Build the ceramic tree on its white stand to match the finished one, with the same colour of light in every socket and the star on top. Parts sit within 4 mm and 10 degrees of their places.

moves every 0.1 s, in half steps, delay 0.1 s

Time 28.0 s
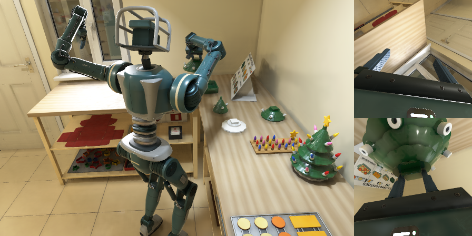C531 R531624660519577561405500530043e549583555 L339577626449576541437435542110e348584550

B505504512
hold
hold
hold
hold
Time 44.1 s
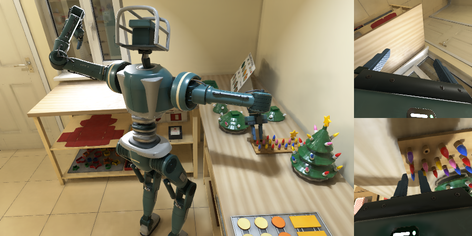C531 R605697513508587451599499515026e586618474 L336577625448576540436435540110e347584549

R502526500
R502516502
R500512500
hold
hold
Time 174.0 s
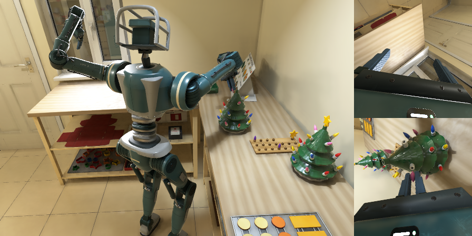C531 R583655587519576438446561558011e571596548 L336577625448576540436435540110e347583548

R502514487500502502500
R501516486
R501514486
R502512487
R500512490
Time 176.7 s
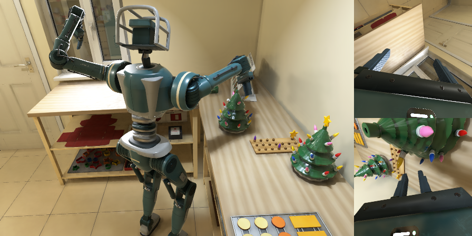C531 R606660579514582445470556577026e578599539 L336577625448576540436435540110e347583548

R580524437515528483500e527500444
R575520434516528485500
R573516432518528485500
R570518428517528483500
R567518423515528483500e521518423
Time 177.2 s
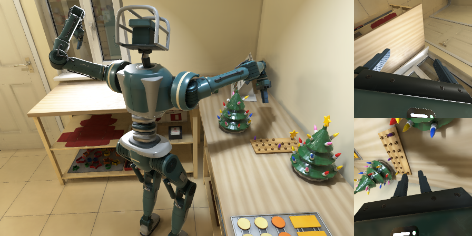C531 R627666562513588454501546589026e586600523 L336577625448576540435435540110e347583548

R567520419516528485500
R562524416516528485500
R556528415515528483500e509522423
R550532414515528483500e504526420
R545536413516528485500
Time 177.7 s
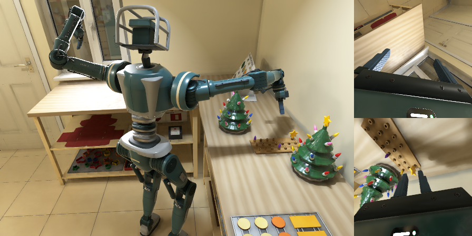C531 R646673538516592465534528590026e590605503 L336577625448576540435435540110e347583548

R539542412518528485500
R533548411517528483500
R531550411515528483500
R529548413516528485500
R525546424514524487500
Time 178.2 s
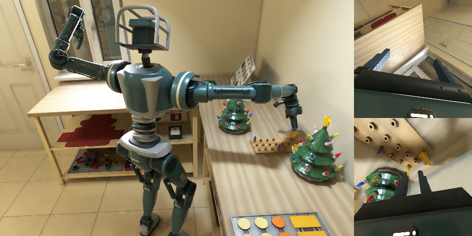C531 R655685514522594474559508580026e589611484 L336577625448576540436435540110e347583548

R520540442510518490500
R513534469505510493500
R504526489
R500514500
R500504500
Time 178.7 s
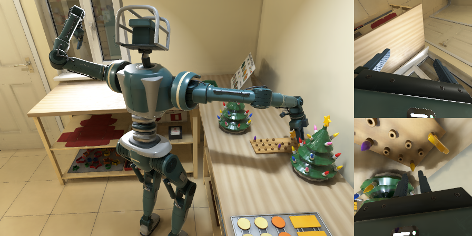C531 R659695504525594478568499573026e587615478 L336577625448576540436435540110e347583548

hold
hold
R500514502500502500500
R501528504
R501532504
R500528502
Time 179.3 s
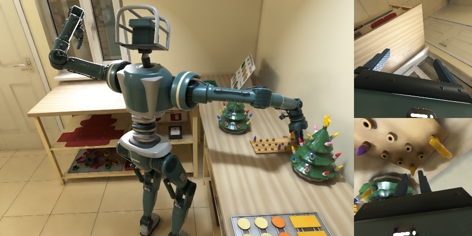C531 R659699504525594477569499573026e588616480 L336577625448576540436435540110e347583548

R500520500
R500512500
R500506500
hold
hold
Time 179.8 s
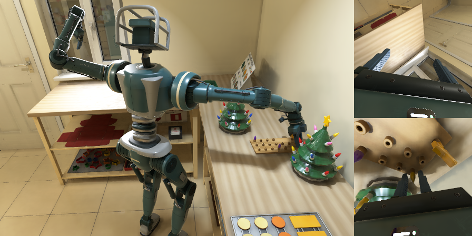C531 R659703504525594477569499573026e588617482 L336577625448576540436435540110e347583548

R500500500502500500482
hold
R500500500500500500500
hold
hold
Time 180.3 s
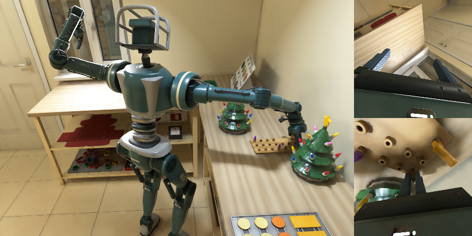C531 R659703504525594478569499573011e588617482 L336577625448576540436435540110e347583548

hold
R500482502
R500462502
R490444502502504498500
R474438503503508495500
R445444508507516493500
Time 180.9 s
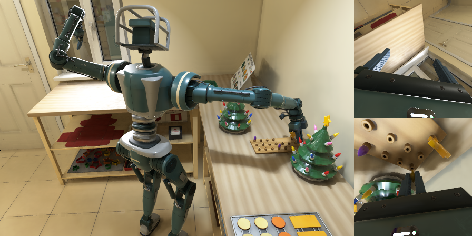C531 R659696505525594478569498572011e587615478 L336577625448576540436435540110e347583548

R417458515510524488500
R402468518512528486500
R398470520514530485500
R400472522514530485500
R403472526514530485500
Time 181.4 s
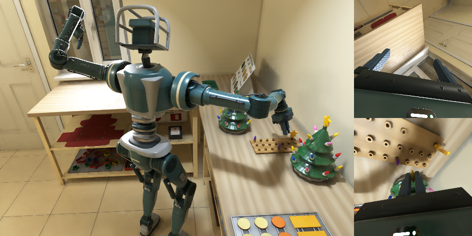C531 R640685508531593481580485558011e579616459 L336577625448576540436435540110e347583548

R404470533512530486500
R405468539512530486500
R409468545514530485500
R411468549514530485500
R414470552512530488500
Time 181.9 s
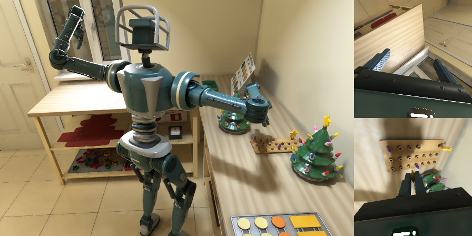C531 R614676516540590482589467531011e576617454 L336577625448576540436435540110e347583548

R414470554512530488500
R415468558512530486500
R418468564514530485500e544468598 Le500500500
R423468571514528485500
R428466574512528486500
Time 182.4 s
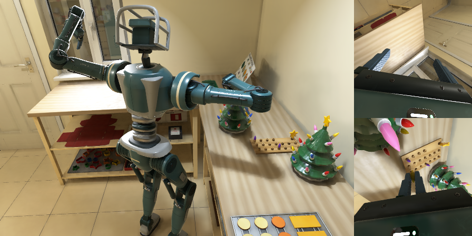C531 R589666533548586482587451498011e585612472 L336577625448576540436435540110e347583548

R431468578512530488500e519446641
R437466580514530485500e499424642
R440464582514530485500e478408638
R440466582514530485500e459412633
R448472574512526488500e449422613
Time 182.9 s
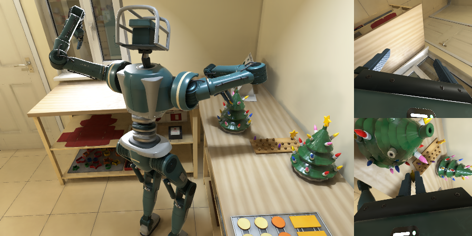C531 R572657554555581478575441470011e587595509 L336577625448576540436435540110e347583548

R463482564510520490500e448436585
R487496539507514493500e464462549
R505508517e485486517
R509510504e496496503
hold
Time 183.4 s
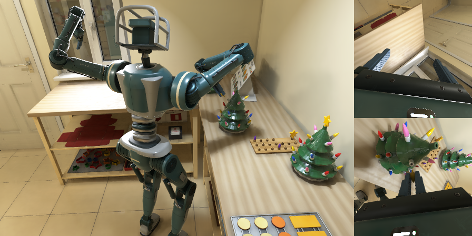C531 R564653567558578474563438454011e577581528 L336577625448576540435435540110e347583548

hold
hold
R510508498
R518516497
R520518498
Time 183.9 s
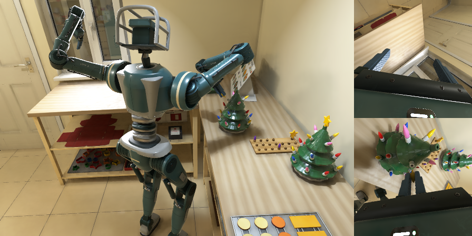C531 R565654567558578474564438454011e577581527 L336577625448576540436435540110e347583548

R516516501
R514514499
R512512500
R510510500
R510508500
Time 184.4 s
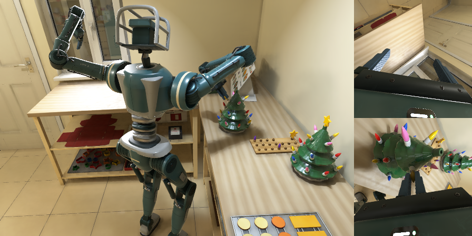C531 R570659567557578474564438454011e579584526 L336577625448576540436435540110e347583548

R506506501
hold
hold
R500500500500500500511
hold
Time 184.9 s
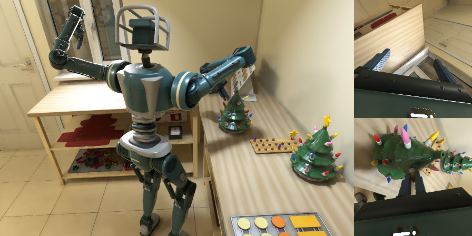C531 R571660567557578474564438454011e580584526 L336577625448576540436435540110e347583548

hold
hold
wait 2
R489488498
R477474496
R471454495498494502500
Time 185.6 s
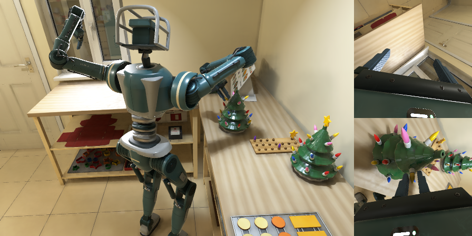C531 R570659567557578474564438454022e579584526 L336577625448576540436435540110e347583548

R474440492494488503504
R500434488491480504500
R528436485487472506500
R545444480485466509500
R555456478485466509500e515498424
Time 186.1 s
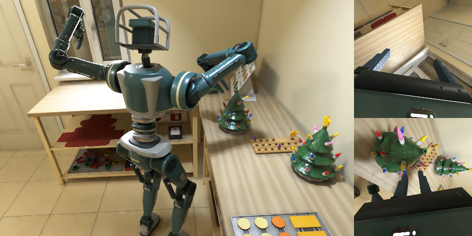C531 R567645565558578477570438465026e579578518 L335577625448576540435435540110e347583548

R561472477485466507500e515508424
R566484474485466507500e515520424
R572492471485466507500
R574496470485466507500
R574500470485466507500
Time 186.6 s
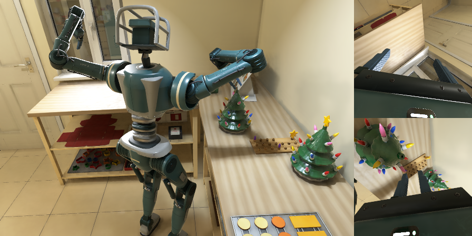C531 R585636558558580486581442501026e583582497 L336577625448576540435435540110e347583548

R574500470485466507500
R572504469485466507500
R569512467485466507500
R568520470485466507500
R566524472485466507500
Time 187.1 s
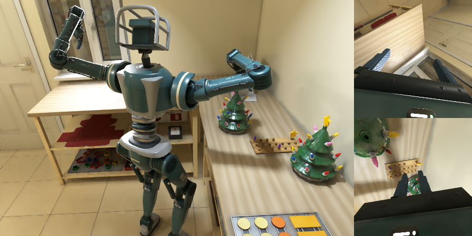C531 R605638549555583493580450534026e585594479 L336577625448576540435435540110e347583548

R562532473485466507500e497552462
R558538473487466506500
R556546474487466506500
R555550476485466507500
R555552476485466507500
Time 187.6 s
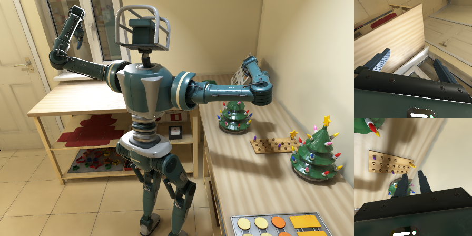C531 R621647542551586499567461563026e584606469 L336577625448576540436435540110e347583548

R555554476485466507500
R554554474485466507500
R554554474485466507500
R552554474487466506500
R552554474487466506500
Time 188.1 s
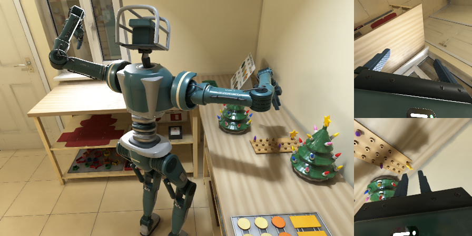C531 R636661535545589501545476586026e583611466 L336577625448576540436435540110e347583548

R554554474485466507500
R554554474485464509500e509504517
R553552476485466509500e510506521
R551552477487466506500
R545552480487470504500
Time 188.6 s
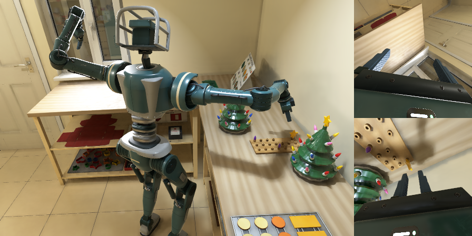C531 R651676528537593502517491598026e584612470 L336577625448576540436435540110e347584548

R537552481489474504500
R522540488494484503500
R509526494498494500500
R502512498
R500504500500500500500
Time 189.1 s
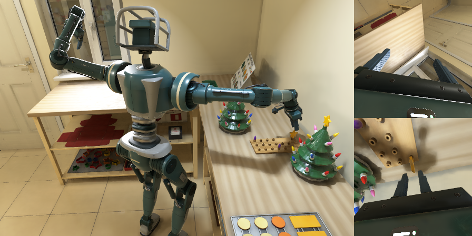C531 R659687524533594502498499600026e587612476 L336577625448576540436435540110e347583548

hold
hold
R502522502
R503542504500498500500
R502548502e505518515 Le498500500
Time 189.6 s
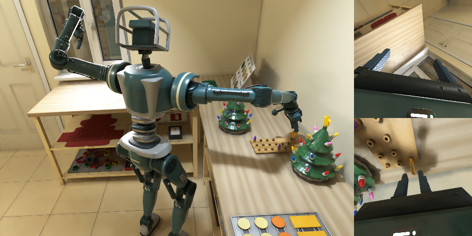C531 R659692524534594502498499600026e587613477 L336577625448576540435435540110e347583548

R500538500
R500526500
R500514502
R500508500
hold
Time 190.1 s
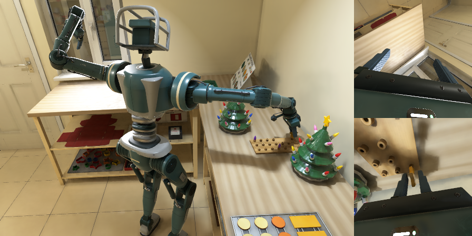C531 R660699525533594502497499600026e588616481 L336577625448576540436435540110e347583548

hold
R500498500500500500474
hold
R500500500
hold
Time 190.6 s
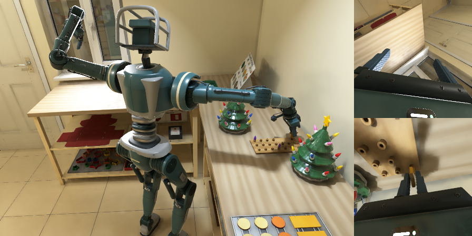C531 R660699525534594502497499600011e588616481 L336577625448576540436435540110e347583548

hold
hold
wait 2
R500484500
R498464500
R492444503500506500500
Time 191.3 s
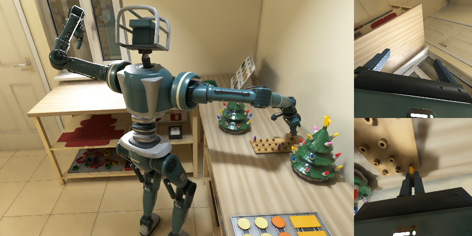C531 R660698524534594502497499600008e588616480 L336577625448576540436435540110e347583548

R484432511500512500500
R467434520500520500500
R450442529500530500500
R443448533498536500500
R440452537498538500500
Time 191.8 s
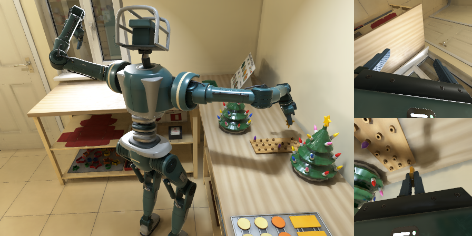C531 R651681529534594496515499599008e586613475 L336577625448576540436435540110e347583548

R438454538500536502500
R438454538500536502500
R437454536500536502500e507480525
R435452536500536500500e507478529
R437454534500538500500e505478530
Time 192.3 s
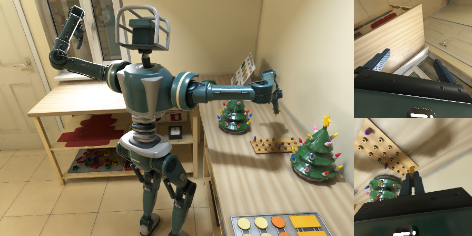C531 R636669538530594486545499589008e587609479 L336577625448576540436435540110e347583548

R437454536500538500500
R440452537500536502500
R440450537500536502500
R439450535498538500500
R441452535500536500500
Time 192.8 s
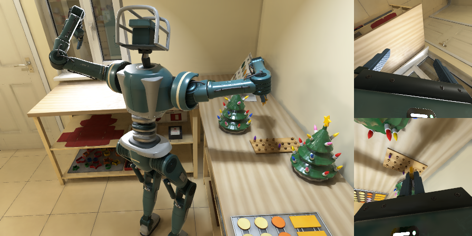C531 R617654549523594476575499567008e589603488 L336577625448576540436435540110e347583548

R441454535500536500500
R439452535500536502500e496464543
R436452538500536502500e490448545
R436452538500538500500e485446543
R438452538500538500500e482448544
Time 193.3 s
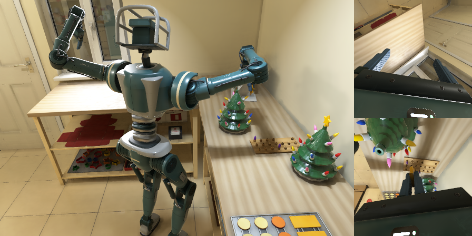C531 R601641558514594470593499538008e588594500 L336577625448576540436435540110e347583548

R440452537500536500500e477446543
R443460535500534500500e480460538
R450470529500530500500e487478529
R467492518500518502500e493490518
R485510507500508502500e499500506
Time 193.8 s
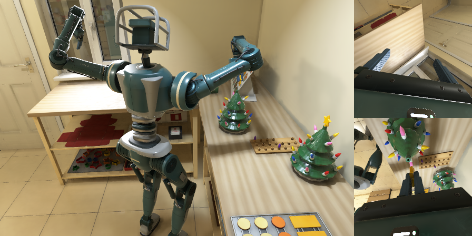C531 R587631567505594467600499510008e583583510 L336577625448576540436435540110e347583548

R496514501
hold
hold
hold
R500512498
R500524498
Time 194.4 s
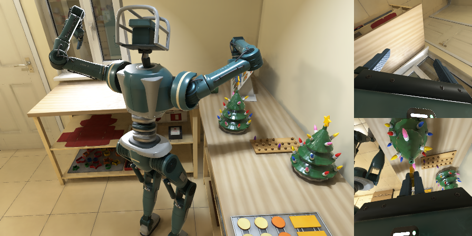C531 R585633568503594467600499506008e583583511 L336577625448576540436435540110e347583548

R498526498
R498522500
R498520500
R500518500
R500514500
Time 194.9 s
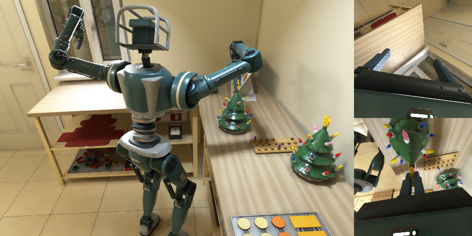C531 R584639567503594467600499506008e584585511 L336577625448576540436435540110e347583548

R500512500
hold
hold
hold
R500500500500500500515
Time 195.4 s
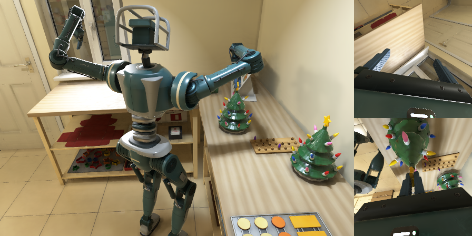C531 R584642567503594467600499506008e584586511 L336577625448576540436435540110e347583548

R500500500500500500512
hold
hold
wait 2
R500484500
R500464502500500500540
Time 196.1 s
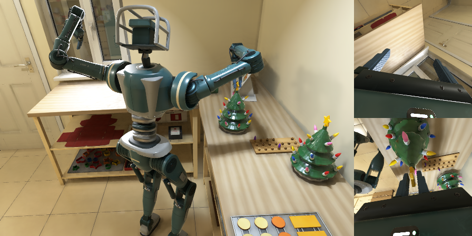C531 R584642567503594467600499506020e584586511 L336577625448576540436435540110e347583548

R500442502500500500540
R500424500500500500540e486468501
R500410498500500500540e476448500
R501400496500500498538e468440502
R499394496e454428504
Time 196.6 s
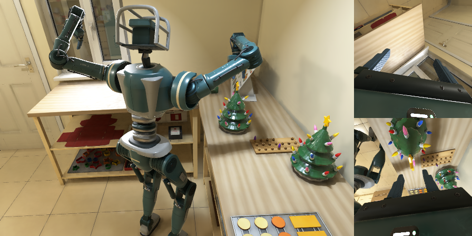C531 R584625567503594467600500506051e581579511 L336577625448576540436435540110e347583548

R497404496500500500500e444422504
R493462493
R486528490
R480558481
R473552472
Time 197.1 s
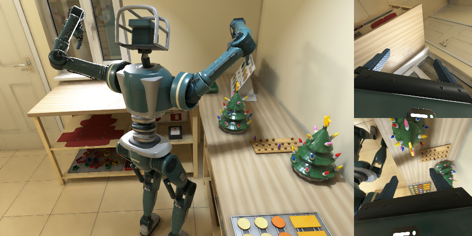C531 R583611566503594467600499506080e573566510 L335577625448576540435435540110e347583548

R471534473
R478520480
R490508490
R498502498
hold
